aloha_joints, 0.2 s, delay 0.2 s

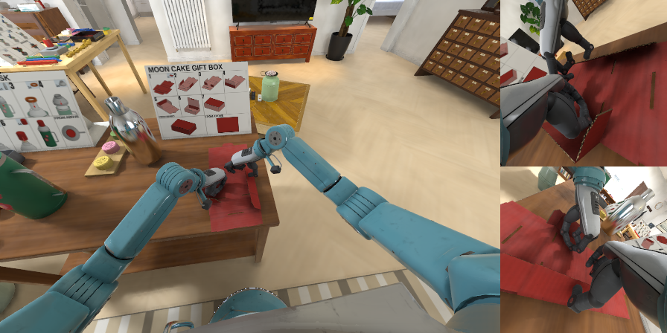R joints 49 15 -37 82 59 -73 -38, 546 -45 782, 2 7 -100, 31 95 7, 29, tips 18 16 107, 16 78 108, 6 44 75. L joints 37 16 -41 102 27 -72 5, 508 45 756, 2 -1 -100, -77 64 -2, 0, tips 17 -40 105, 20 -50 106, 6 -45 63. Torso joints 237. Base. Camera 172 -13 1286, 63 -11 -77, -17 -99 0
[0.639, 0.288, -0.712, 1.779, 0.466, -1.255, 0.095, 0.00, 0.017, -0.040, 0.105, 0.020, -0.050, 0.106, 0.006, -0.045, 0.063, 0.862, 0.269, -0.652, 1.438, 1.032, -1.268, -0.659, 0.31, 0.018, 0.016, 0.107, 0.016, 0.078, 0.108, 0.006, 0.044, 0.075, 0.237, 0.000, 0.000, 0.000]

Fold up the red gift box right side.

[0.636, 0.285, -0.719, 1.766, 0.460, -1.252, 0.093, 0.00, 0.020, -0.057, 0.094, 0.022, -0.035, 0.096, 0.006, -0.045, 0.063, 0.844, 0.283, -0.648, 1.462, 1.032, -1.265, -0.657, 0.31, 0.016, 0.016, 0.106, 0.016, 0.078, 0.107, 0.006, 0.043, 0.074, 0.236, 0.000, 0.000, 0.000]
